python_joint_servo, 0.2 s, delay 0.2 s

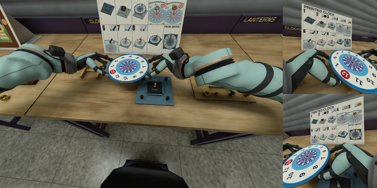R joints 89 59 -53 126 66 -65 137, 543 21 84, 0 82 -57, 100 -4 -6, 38, tips 13 2 104, 18 77 105, 4 28 70. L joints 56 92 -27 126 97 -38 88, 544 169 82, -1 -82 -58, -100 -4 6, 38, tips 12 -2 105, 18 -77 105, 5 -28 69. Torso joints 81. Base. Camera 270 10 333, 54 8 -84, 10 -99 -4
right.servo_j([1.548, 1.024, -0.933, 2.201, 1.145, -1.134, 2.390])
right.gripper.move(0.038)
right.move_thumb(0.013, 0.002, 0.104)
right.move_index(0.018, 0.077, 0.105)
right.move_middle(0.004, 0.028, 0.070)
left.servo_j([0.978, 1.600, -0.471, 2.200, 1.700, -0.657, 1.541])
left.gripper.move(0.038)
left.move_thumb(0.012, -0.002, 0.105)
left.move_index(0.018, -0.077, 0.105)
left.move_middle(0.005, -0.028, 0.069)
torso.move(0.081)
base.move(0.000, 0.000, 0.000)

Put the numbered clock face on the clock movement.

right.servo_j([1.483, 1.186, -0.899, 2.293, 1.174, -1.038, 2.336])
right.move_thumb(0.013, 0.002, 0.105)
right.move_index(0.018, 0.076, 0.105)
left.servo_j([1.077, 1.481, -0.534, 2.287, 1.470, -0.785, 1.844])
left.move_thumb(0.013, -0.002, 0.105)
left.move_index(0.018, -0.076, 0.105)
left.move_middle(0.005, -0.028, 0.070)
torso.move(0.083)
